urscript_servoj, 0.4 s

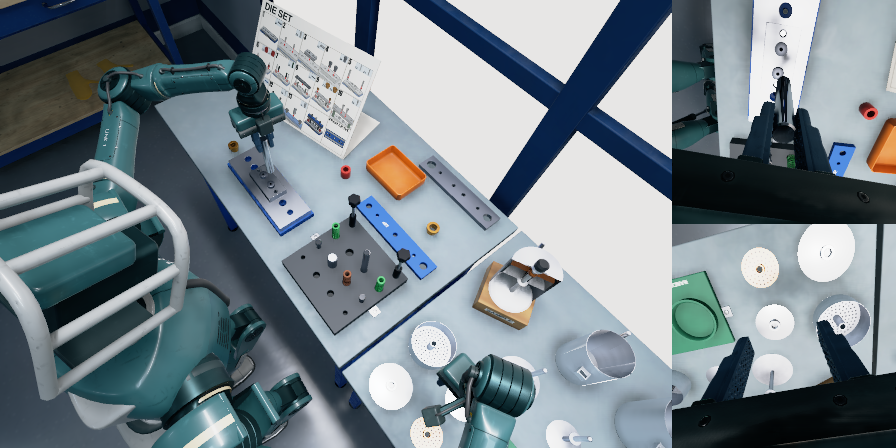R joints 114 75 -94 103 -79 107 -150, 401 -398 1056, 0 0 -100, 0 100 0, 62. L joints 108 59 -87 105 104 -106 -47, 425 281 1065, 0 0 -100, 100 -9 0, 19. Torso joints 356. Base. Camera 191 -316 1808, 29 38 -88, 80 -60 1
servoj([1.9894, 1.3040, -1.6364, 1.7974, -1.3832, 1.8703, -2.6240]) # right
rq_move(112) # right
servoj([1.8885, 1.0227, -1.5135, 1.8257, 1.8215, -1.8423, -0.8183]) # left
rq_move(210) # left
set_torso([0.356])
set_base([0.000, 0.000, 0.0000])

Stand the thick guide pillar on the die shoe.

servoj([1.9906, 1.3040, -1.6359, 1.7963, -1.3832, 1.8725, -2.6249]) # right
servoj([1.8194, 1.2687, -1.5550, 1.8020, 1.7014, -1.8036, -1.0453]) # left
rq_move(255) # left
set_torso([0.355])
set_base([0.000, 0.000, -0.0001])
